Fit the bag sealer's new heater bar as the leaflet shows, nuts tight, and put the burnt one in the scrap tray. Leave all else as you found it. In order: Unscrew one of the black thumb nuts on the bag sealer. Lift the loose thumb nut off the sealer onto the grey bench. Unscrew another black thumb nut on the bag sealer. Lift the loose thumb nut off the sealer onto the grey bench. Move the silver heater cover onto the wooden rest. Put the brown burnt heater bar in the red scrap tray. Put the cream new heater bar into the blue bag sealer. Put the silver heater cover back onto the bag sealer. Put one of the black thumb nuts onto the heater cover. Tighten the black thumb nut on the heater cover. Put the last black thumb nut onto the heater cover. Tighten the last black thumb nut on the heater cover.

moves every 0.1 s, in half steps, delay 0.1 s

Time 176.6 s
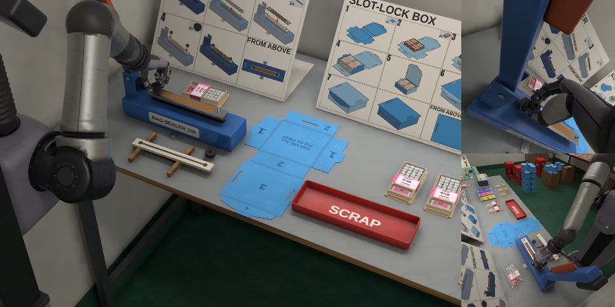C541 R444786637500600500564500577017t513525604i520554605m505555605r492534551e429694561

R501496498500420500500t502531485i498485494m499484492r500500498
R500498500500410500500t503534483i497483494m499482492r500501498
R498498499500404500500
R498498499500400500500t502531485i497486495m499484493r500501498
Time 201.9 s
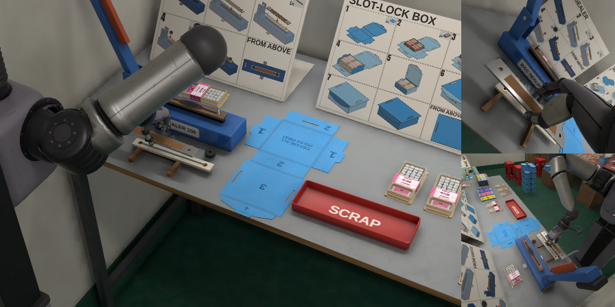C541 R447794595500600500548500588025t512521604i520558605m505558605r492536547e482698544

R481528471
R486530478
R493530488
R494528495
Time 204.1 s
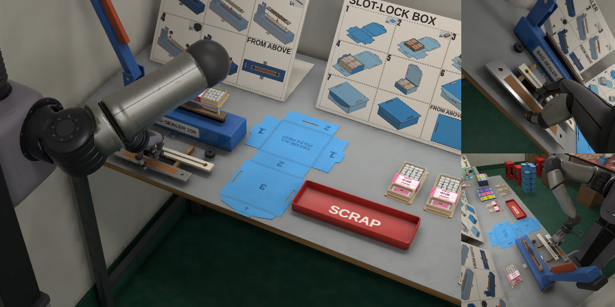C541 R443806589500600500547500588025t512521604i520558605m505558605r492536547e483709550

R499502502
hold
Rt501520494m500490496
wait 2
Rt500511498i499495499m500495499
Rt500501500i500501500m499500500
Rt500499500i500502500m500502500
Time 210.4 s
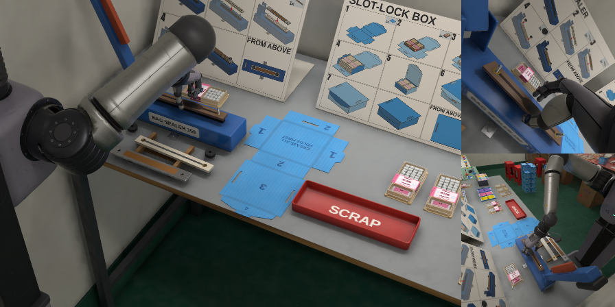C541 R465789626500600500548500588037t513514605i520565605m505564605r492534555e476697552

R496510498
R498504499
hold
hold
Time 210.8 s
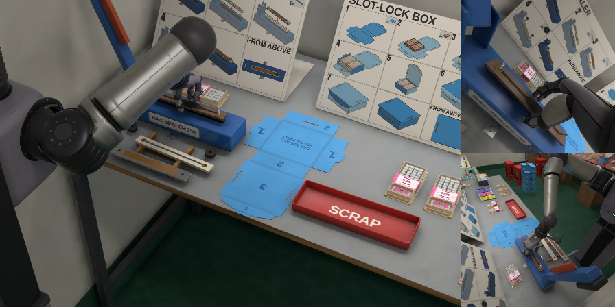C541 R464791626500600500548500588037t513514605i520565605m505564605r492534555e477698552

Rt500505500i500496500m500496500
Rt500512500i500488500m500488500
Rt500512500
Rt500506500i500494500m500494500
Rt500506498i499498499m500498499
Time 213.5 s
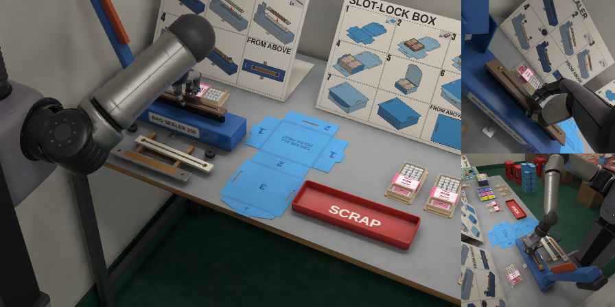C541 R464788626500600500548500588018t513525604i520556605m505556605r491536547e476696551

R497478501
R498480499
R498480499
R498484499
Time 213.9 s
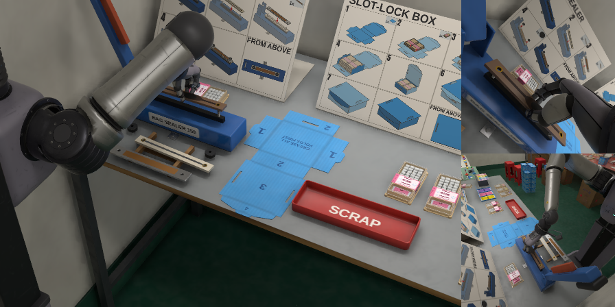C541 R464784626500600500548500588018t513525604i520556605m505556605r491536546e476694550

R498486499
hold
hold
hold
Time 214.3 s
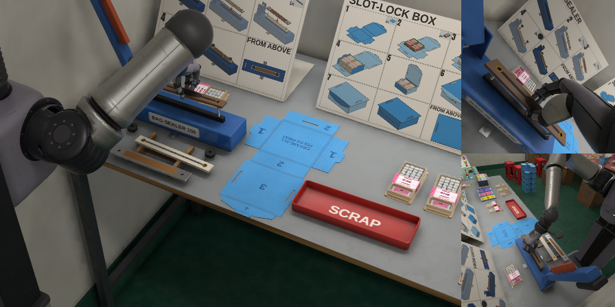C541 R464782626500600500548500588018t513525604i520556605m505556605r491536546e475693549

hold
R508492488
R519488474
R531482459
R537482451
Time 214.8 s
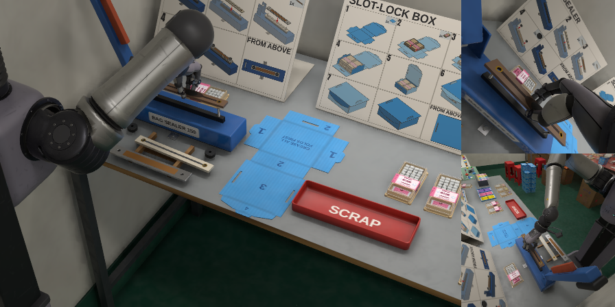C541 R466781625500600500548500588018t513525604i520556605m505556605r491536546e476692548

R544484446
R552488443
R561492443
R569496440
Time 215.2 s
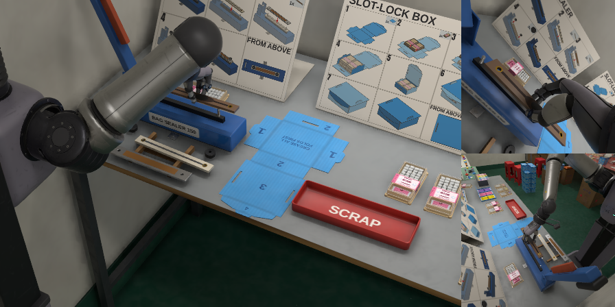C541 R473779616500600500548500588018t513525604i520556605m505556605r491536546e481690538

R575500436
R580502430
R584504427
R584504427
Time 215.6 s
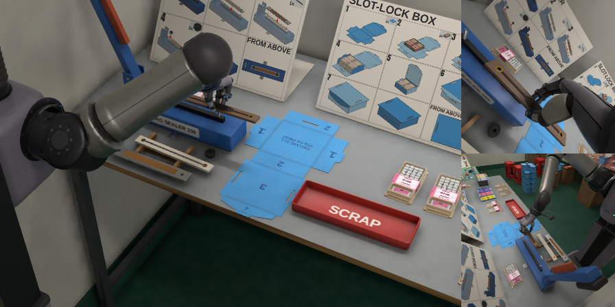C541 R485779606500600500548500588018t513525604i520556605m505556605r491536546e485691525

R585506425
R588506423
R589506421
R589506421
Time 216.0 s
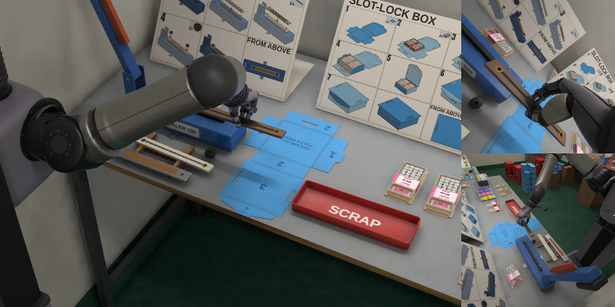C541 R500780593500600500548500588018t513525604i520556605m505556605r491536546e487692512

R587506420498500499500
R589502421
R595498422499502497500
R596496424
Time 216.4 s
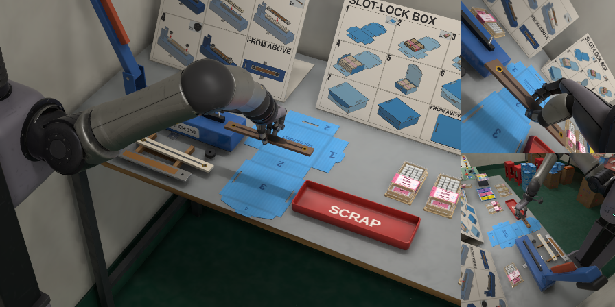C541 R515782580499600500548501588018t513525604i520556605m505556605r491536546e485689506

R590502424e516574408
R583506425e510556438
R580506430e504532469
R579504432e502520486
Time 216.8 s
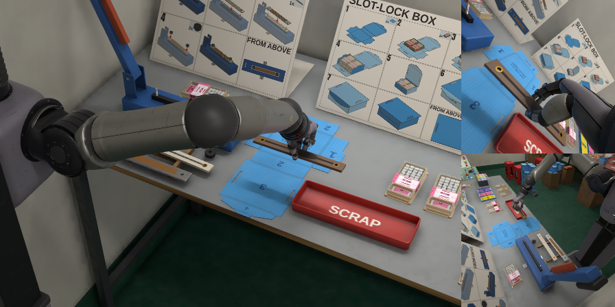C541 R531782567500600500549500587018t513525604i520556605m505556605r491536546e487699493

R579502434e504522491
R576504434e508528493
R572506439e510532494
R566512445e513538500
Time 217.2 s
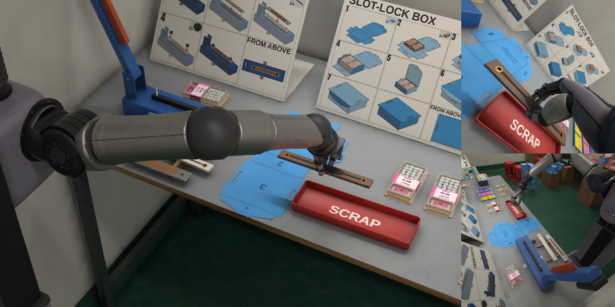C541 R544783556500600500549500587018t513525604i520556605m505556605r491536546e487703491

R552526456e513540504
R538538467e514544507
R521548479e513542506
R509548491e511540505
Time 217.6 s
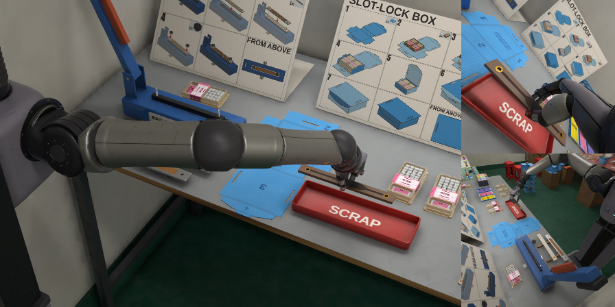C541 R554787548500600500549500587018t513525604i520556605m505556605r491536546e489709491

R501534498e507528503
Re504516502
R497504501
hold
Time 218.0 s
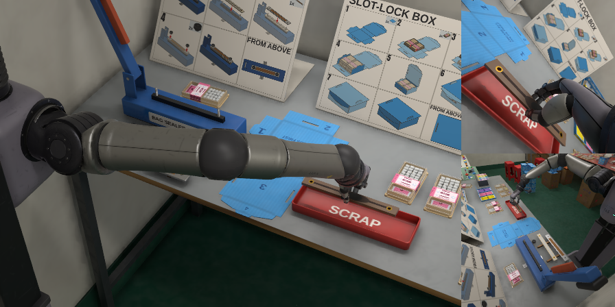C541 R556793547500600500549500587018t513525604i520556605m505556605r491536546e491714491

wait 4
R497496501
R498496504
hold
hold
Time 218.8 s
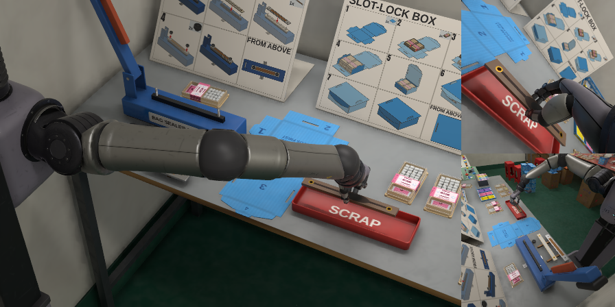C541 R556793547500600500549500587018t513525604i520556605m505556605r491536546e491714492

R497496501
hold
hold
R501502498
R504506495
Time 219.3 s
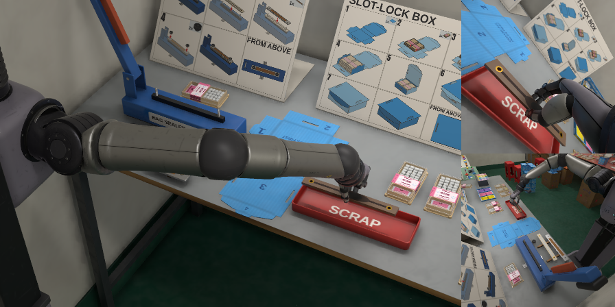C541 R556793547500600500549500587018t513525604i520556605m505556605r491536546e491714492

R510512494500498500500
R512514493
R512518493
R512522493
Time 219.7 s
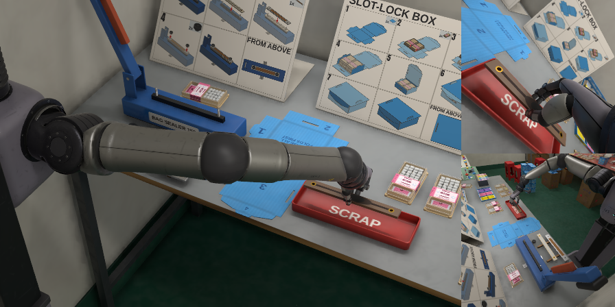C541 R558795546500600500548500588018t513525604i520556605m505556605r491536546e492718492

R510524494
R506528496
R504528497
R500528500
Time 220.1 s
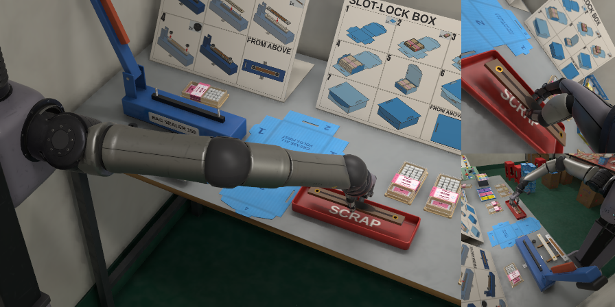C541 R559799545500600500548500588018t513525604i520556605m505556605r491536546e492720494

R498526499500498500500
R498524499
R498520499
R497516501
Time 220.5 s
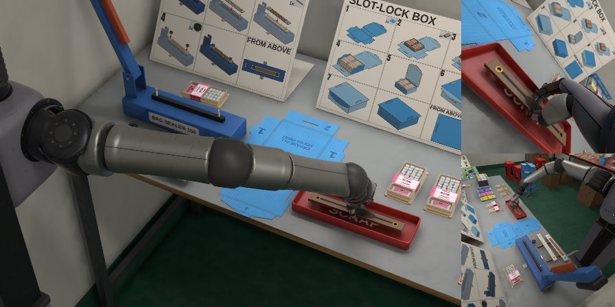C541 R560804545500600500547500588018t513525604i520556605m505556605r491536546e493723496

R496510500
hold
hold
R497498501
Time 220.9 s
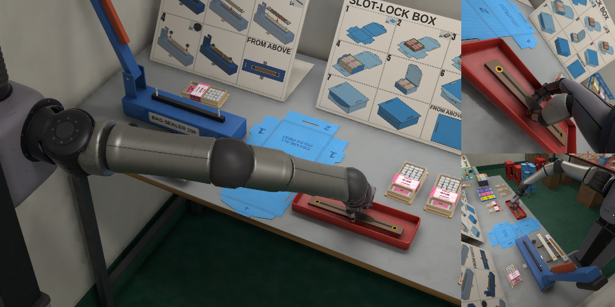C541 R560807545500600500547500588018t513525604i520556605m505556605r491536546e493724497

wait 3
R496500498
R495502496
hold
R495502496
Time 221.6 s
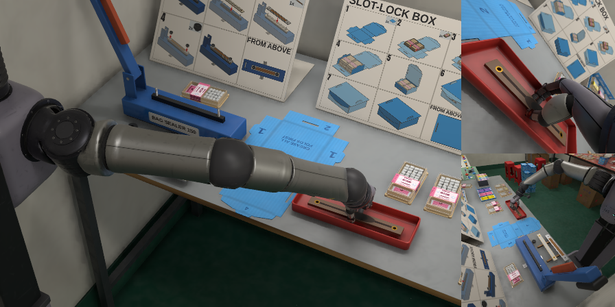C541 R560807545500600500547500588018t513525604i520556605m505556605r491536546e493724497

hold
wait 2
Rt501511497i499494498m500494498
Rt500501500i500500501m500499500
Rt500498500i500502500m500501500
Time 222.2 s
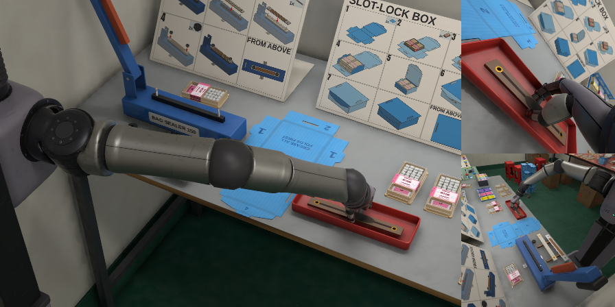C541 R559807545500600500547500588019t513524604i520556605m506556605r491536546e493724497

Rt500497500i500503500m500503500
Rt500497500i500504500m500504500
Rt500497500i500504500
Rt500496500i500504500m500503500
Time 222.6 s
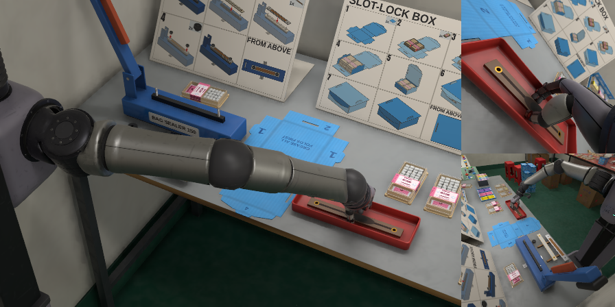C541 R559807544500600500547500588024t513522604i520558605m506559605r491536546e493724497

Ri500504500
hold
Rt500497500
Rt500497500m500501500
Rt500496500
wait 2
R496494500t500496501i500502501m500502501r501498508
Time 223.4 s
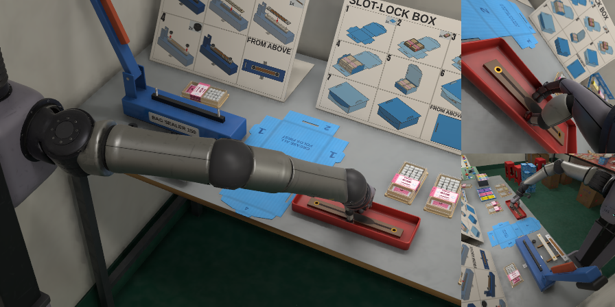C541 R559807545500600500547500588029t513520604i520561605m506561605r491536546e493724497

R496486500t501504500i500498500m500498500
R497474501t501512498i499494499m499494499r500499505
R497464501t501517496i499491498m499492497r500501498
R497460501t500495501i500502501m500501501r500500502
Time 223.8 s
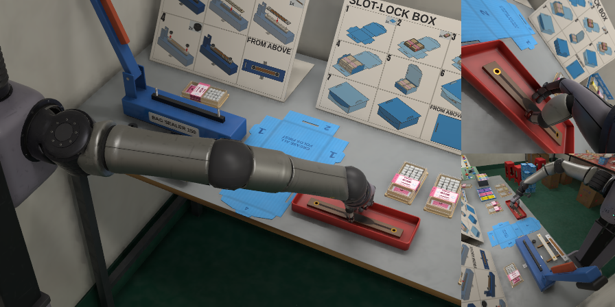C541 R559805545500600500547500588019t513526603i519557605m505558604r492534553e493723496

R496460500t499489502i501505501
R497464501
R497470501m500502500
R497480501
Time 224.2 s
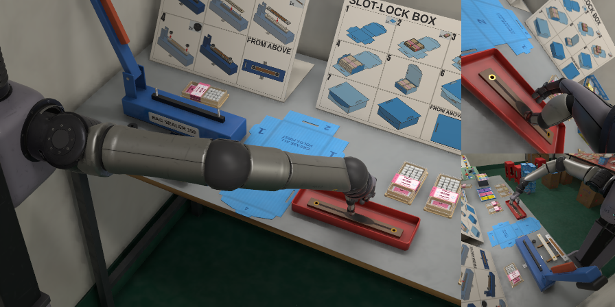C541 R559798545500600500547500588029t512519604i520561605m505560606r492534555e492721493

R498488499
R498494499
hold
hold
R483486507t500499500i500501500m500501500
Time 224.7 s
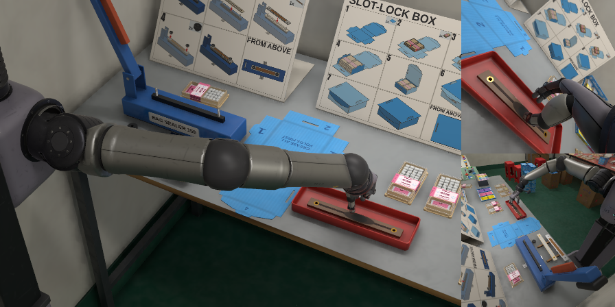C541 R559797545500600500547500588030t512518604i520561605m505561605r492534555e492720492

R468474516
R449466527e490446489
R437466530e488422503
R426474533e487416514
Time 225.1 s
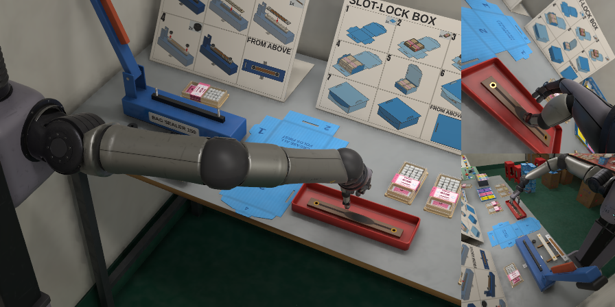C541 R556794547500600500547500588032t512517604i520562605m505562605r492534555e491716490

R418484536500502500500e484420519
R409492541
R400496545500502500500
R393498551
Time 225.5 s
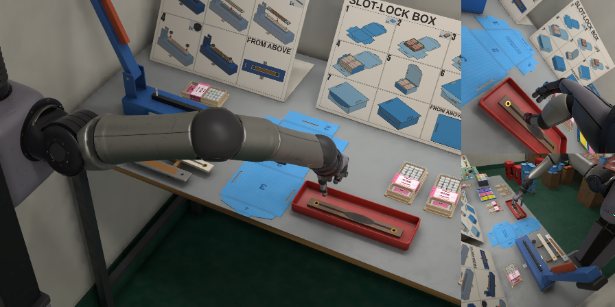C541 R543791553501600500548500588032t512517604i520562605m505562605r492534555e488703493

R390500554499502502500
R388500557
R385498558
R382498561500502500500
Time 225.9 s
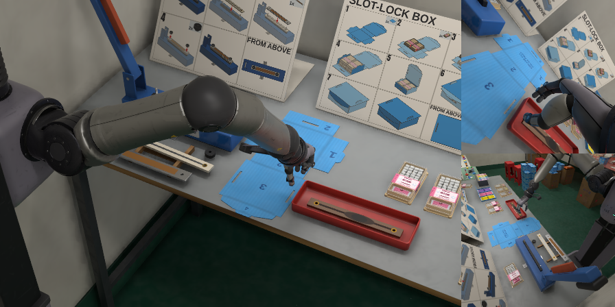C541 R526791561500600500549500587032t512517604i520562605m505562605r492534555e486692501

R379498562
R378498564
R378498564
R379500562500502500500
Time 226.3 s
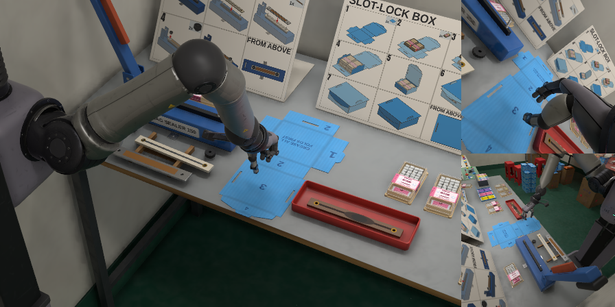C541 R506791571501600500550500587032t512517604i520562605m505562605r492534555e482684515

R382504561
R385504558
R388504557
R391500556
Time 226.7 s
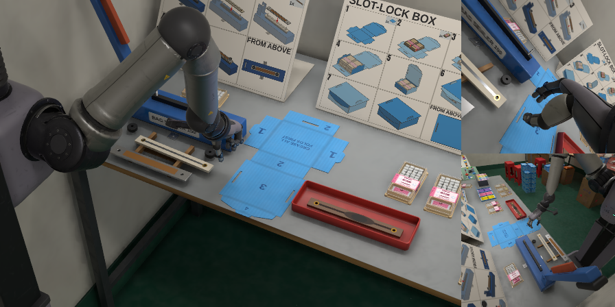C541 R487791581501600500551500586032t512517604i520562605m505562605r492534555e475679532

R394500553501502503500
R399500549
R405504545
R417516538
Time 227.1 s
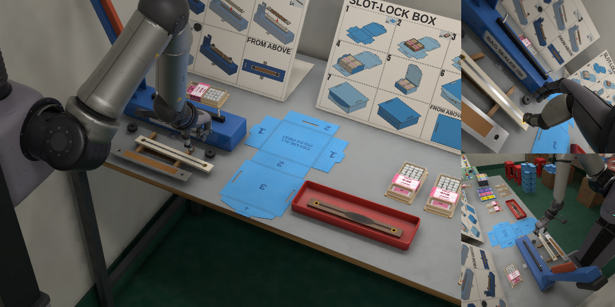C541 R467791591500600500551500586032t512517604i520562605m505562605r492534555e462678549

R432530531500500500500
R456546521
R477550511
R491540505
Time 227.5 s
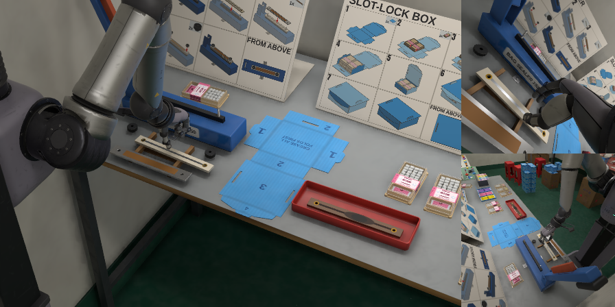C541 R457796596500600500551500586032t512517604i520562605m505562605r492534555e457681557

hold
hold
hold
hold
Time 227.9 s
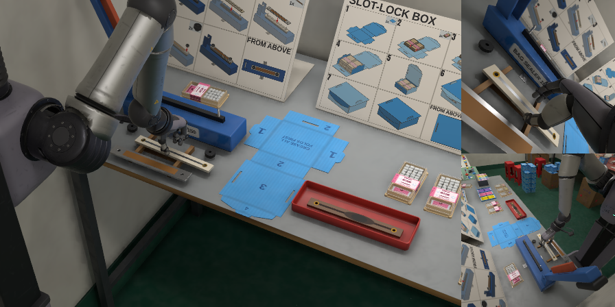C541 R457801597500600500551500586032t512517604i520562605m505562605r492534555e458686561

hold
hold
R501500498
hold
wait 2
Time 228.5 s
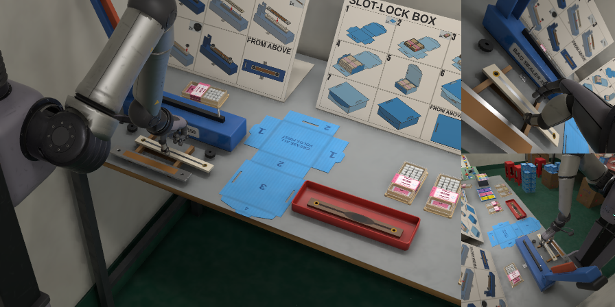C541 R457801596500600500551500586032t512517604i520562605m505562605r492534555e459686560

hold
R498504499
R498510499500502500500
R498516499
R498518499
R498518499
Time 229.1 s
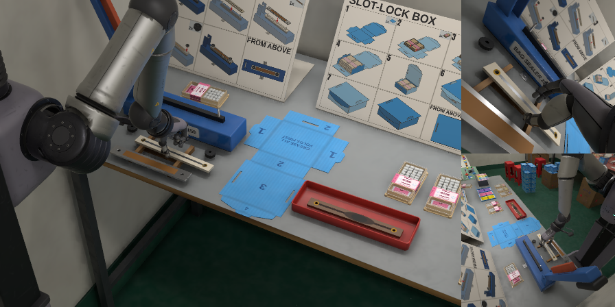C541 R457803596500600500552500585032t512517604i520562605m505562605r492534555e460688562

R498516499
R498510499
hold
hold
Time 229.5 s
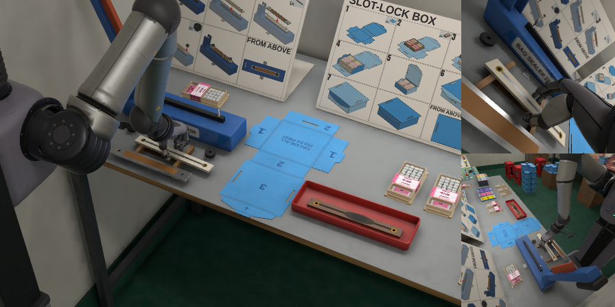C541 R457805596500600500552500585032t512517604i520562605m505562605r492534555e460690563

hold
Rt500504500i500496500m500496500
Rt500511500i500488500m500488500
Rt501507499i499497499m500497499r500500499
Rt500501500i500498500m500498500r500499500
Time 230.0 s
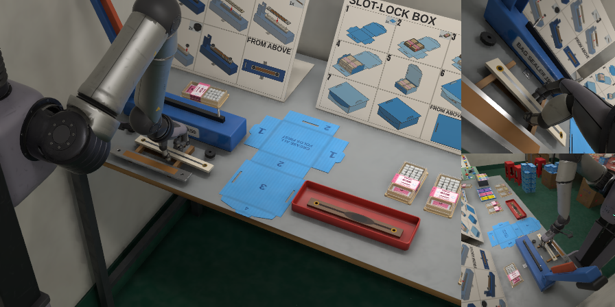C541 R457805596500600500552500585024t512521604i520558605m505558605r492534555e460690563

Rt501508498i499496499m500496498
Rt502518495i499489498m500490497r500500498
Rt503527489i498485495m499486494
hold
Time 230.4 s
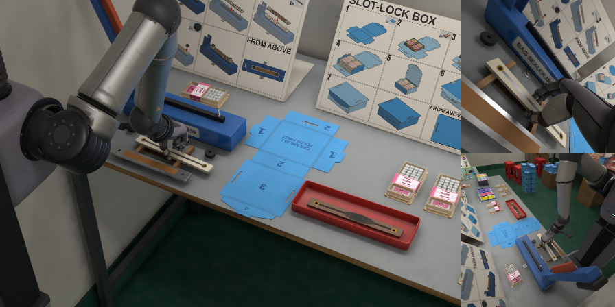C541 R457805596500600500552500585020t512523604i520555605m505555605r492533555e460690563

Rt503527489i498486495m499487494r500500498
Rr500500498
Ri498485495r500500498
hold
Rr500500498
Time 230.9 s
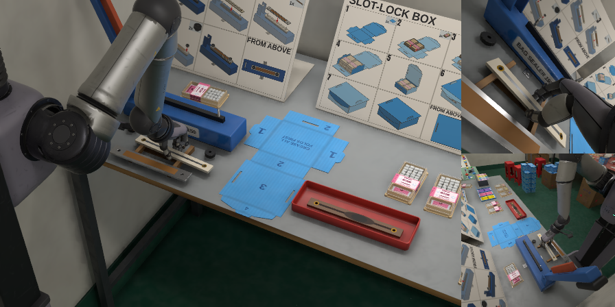C541 R457805596500600500552500585018t512524604i520555605m505555605r492534550e460690563

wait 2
R498494499t502526489r500501498
R498490499
R498484499
R498480499
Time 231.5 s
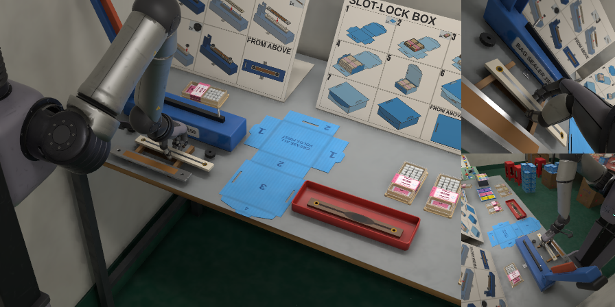C541 R457805596500600500552500585018t512524604i520555605m505555605r492535548e460690562

R498478499i498486495r500501499
R498476499
R498476499
R497476501
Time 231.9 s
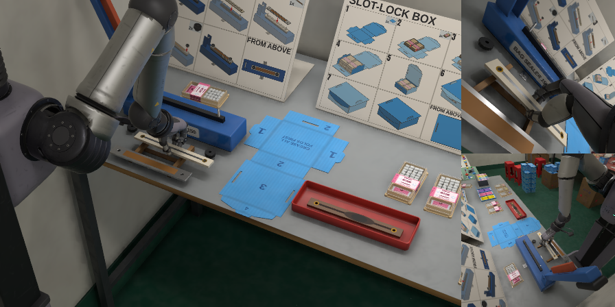C541 R457801596500600500552500585018t511524604i519555605m505555605r492536547e459686560

R497480501
R497482501
hold
hold
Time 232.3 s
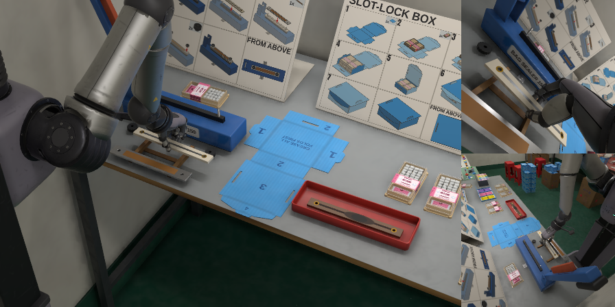C541 R457798596500600500552500585018t511524604i519555605m505555605r492536547e458683559

hold
hold
R501488503
R500476504
R501462507
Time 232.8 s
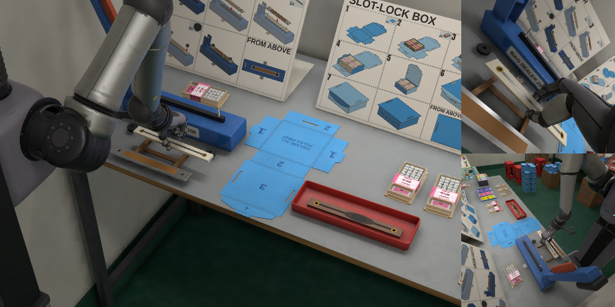C541 R457797596500600500552500585018t511524604i519555605m505555605r492536547e457683559

R500452509
R501446512500498500500
R501444516
R503444521500498500500
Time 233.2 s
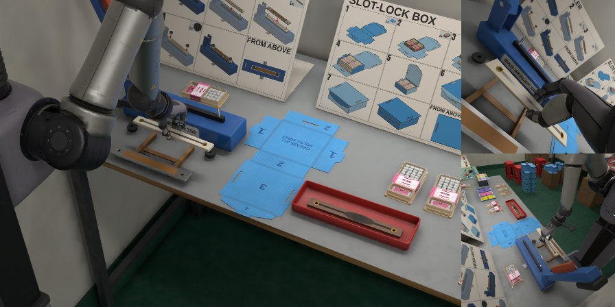C541 R457790598500600500552500586018t511524604i519555605m505555605r492536547e454677555

R505444531500498500500
R509450542500496500500
R510458554
R513472562502496501500
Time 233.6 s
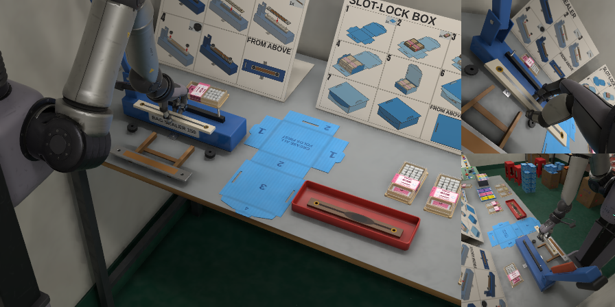C541 R458781603499600500550500586018t511524604i519555605m505555605r492536547e447670551

R514484567
R516494568
R518498569
R515500565
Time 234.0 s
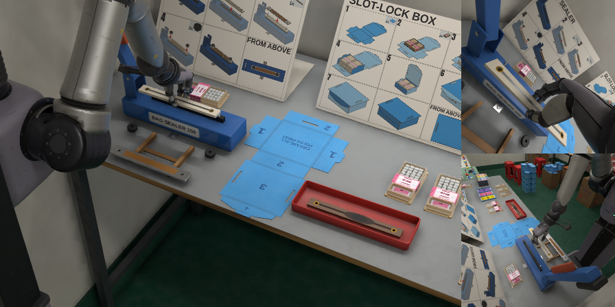C541 R462779616499600500549500587018t511524604i519555605m505555605r492536547e442672556

R513502560
R511510552
R509518542
R506526525
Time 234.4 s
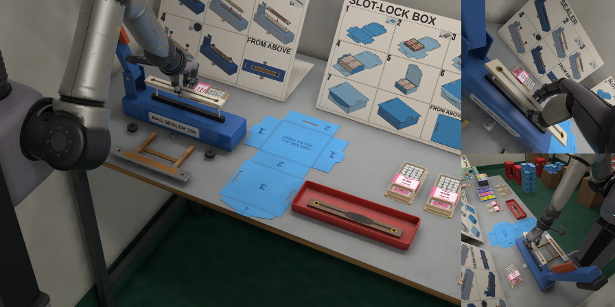C541 R464780624499600500549500587018t511524604i519555605m505555605r492536547e440675560

R502528510
R500520500
hold
hold
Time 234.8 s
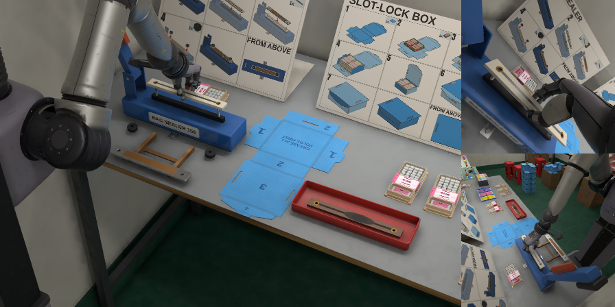C541 R464784626499600501549500587018t511524604i519555605m505555605r492536547e441680564

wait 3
R497500501
R497504501500498500500
R497506501
R498506499
